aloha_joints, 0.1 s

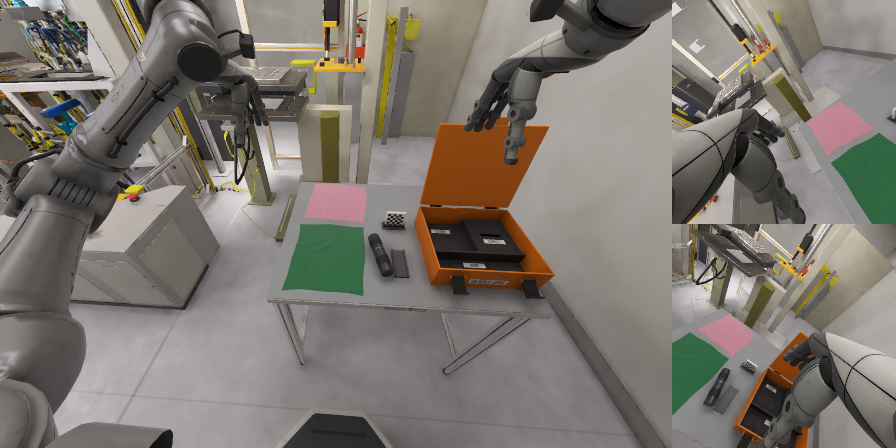R joints 84 73 -34 113 -96 104 -124, 516 -225 1292, 0 0 -100, 100 0 0, 104, tips 9 -10 133, 25 112 135, 7 113 135, -11 113 131. L joints 68 53 -27 118 63 -111 60, 637 223 1246, 0 0 -100, -100 1 0, 104, tips 9 10 133, 25 -112 135, 7 -112 135, -11 -113 131. Torso joints 747. Base. Camera 139 5 1449, 71 4 -70, 6 -100 0
[1.194, 0.920, -0.471, 2.059, 1.099, -1.944, 1.041, 1.00, 0.009, 0.010, 0.133, 0.025, -0.112, 0.135, 0.007, -0.112, 0.135, -0.011, -0.113, 0.131, 1.461, 1.265, -0.595, 1.964, -1.684, 1.816, -2.172, 1.00, 0.009, -0.010, 0.133, 0.025, 0.112, 0.135, 0.007, 0.113, 0.135, -0.011, 0.113, 0.131, 0.747, 0.000, 0.000, 0.000]

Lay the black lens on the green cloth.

[1.200, 0.943, -0.558, 2.082, 1.127, -1.829, 1.030, 0.89, 0.010, 0.002, 0.134, 0.025, -0.105, 0.135, 0.007, -0.105, 0.135, -0.011, -0.105, 0.131, 1.460, 1.266, -0.595, 1.963, -1.684, 1.815, -2.172, 1.00, 0.009, -0.010, 0.133, 0.025, 0.112, 0.135, 0.007, 0.113, 0.135, -0.011, 0.113, 0.131, 0.747, 0.000, 0.000, 0.000]
